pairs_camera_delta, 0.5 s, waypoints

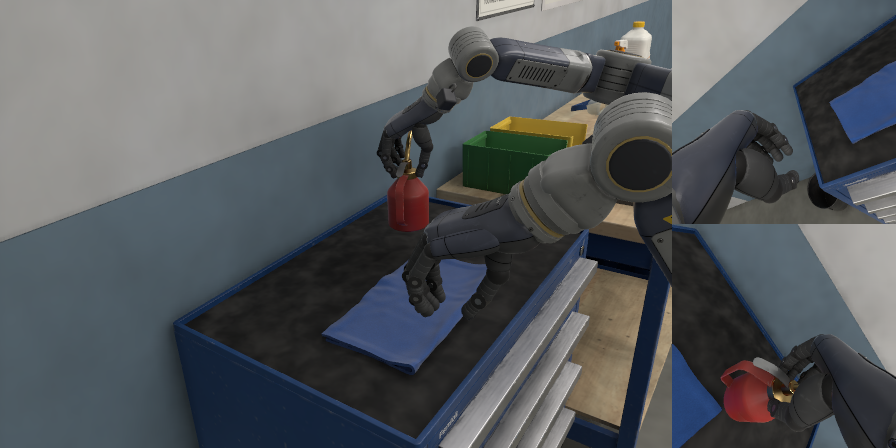R 131 -100 1035, 11 84 53, -95 -8 31, 31, tips 15 24 124, 21 69 126, 4 71 126, -12 62 122, -28 64 109. L 122 80 583, -8 87 49, 86 31 -40, 20, tips 15 -29 124, 21 -64 125, 4 -64 125, -13 -65 122, -28 -66 109. Camera 515, -6 -91 -41

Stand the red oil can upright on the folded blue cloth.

R: position x=-2 y=+50 z=-111 rotation rx=-0.1 ry=+0.1 rz=-0.1 grip=-14 thumb thumb_x=+1 thumb_y=+24 thumb_z=-7 index index_x=-1 index_y=-17 index_z=-5 middle middle_x=+1 middle_y=-13 middle_z=-4 ring ring_x=+0 ring_y=+0 ring_z=+0 little little_x=+0 little_y=+0 little_z=+0 | L: position x=+0 y=+0 z=+0 grip=+1 thumb thumb_x=+0 thumb_y=+0 thumb_z=+0 index index_x=+0 index_y=+0 index_z=+0 ring ring_x=+0 ring_y=+1 ring_z=+0 little little_x=+0 little_y=+0 little_z=+0
